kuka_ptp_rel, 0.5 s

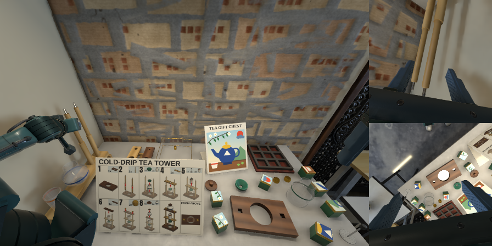R joints 106 44 -70 108 -67 115 -108, 376 -180 504, 0 0 -100, 0 100 0, 110. L joints 110 121 -112 117 25 -58 69, 319 685 340, 50 71 -50, -82 57 0, 60. Torso joints 490. Base. Head 27 33. Camera 109 41 677, 74 38 -55, 46 -89 0

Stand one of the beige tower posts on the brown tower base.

L: PTP_REL {A1 0.07, A2 -0.76, A3 -0.72, A4 -1.57, A5 -0.24, A6 1.05, A7 0.36}
L: GRIP(56.5)
